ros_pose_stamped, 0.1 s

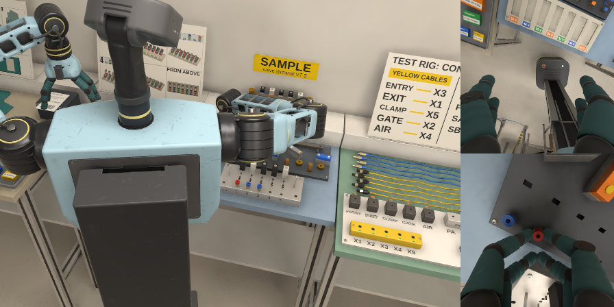R 479 -240 20, 0 0 -100, 18 -98 0, 9, tips 18 -11 131, 19 14 131, -19 7 129, -19 -7 129. L 362 204 341, 0 0 -100, 0 -100 0, 112, tips 19 66 131, 19 -66 131, -19 -66 131, -19 66 131. Base. Camera -620 -89 992, 75 -11 -66, -11 -99 4
right_pose: {position: {x: 0.4787, y: -0.2399, z: 0.0201}, orientation: {x: -0.996, y: -0.090, z: -0.001, w: 0.002}}
right_gripper: {position: 0.0092}
right_thumb: {thumb_x: 0.0182, thumb_y: -0.0114, thumb_z: 0.1310}
right_index: {index_x: 0.0186, index_y: 0.0140, index_z: 0.1311}
right_middle: {middle_x: -0.0186, middle_y: 0.0066, middle_z: 0.1290}
right_ring: {ring_x: -0.0186, ring_y: -0.0070, ring_z: 0.1290}
left_pose: {position: {x: 0.3619, y: 0.2041, z: 0.3409}, orientation: {x: -1.000, y: 0.000, z: 0.001, w: 0.000}}
left_gripper: {position: 0.1117}
left_thumb: {thumb_x: 0.0186, thumb_y: 0.0661, thumb_z: 0.1310}
left_index: {index_x: 0.0186, index_y: -0.0661, index_z: 0.1310}
left_middle: {middle_x: -0.0186, middle_y: -0.0661, middle_z: 0.1310}
left_ring: {ring_x: -0.0186, ring_y: 0.0661, ring_z: 0.1310}
base: {forward: 0.0000, left: 0.0000, turn_left: 0.000}

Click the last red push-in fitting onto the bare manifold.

right_gripper: {position: 0.0000}
right_thumb: {thumb_x: 0.0182, thumb_y: -0.0050, thumb_z: 0.1290}
right_index: {index_x: 0.0186, index_y: 0.0054, index_z: 0.1283}
right_middle: {middle_x: -0.0186, middle_y: 0.0033, middle_z: 0.1282}
right_ring: {ring_x: -0.0186, ring_y: -0.0037, ring_z: 0.1282}
left_pose: {position: {x: 0.3616, y: 0.2040, z: 0.3410}, orientation: {x: -1.000, y: 0.000, z: 0.000, w: 0.000}}
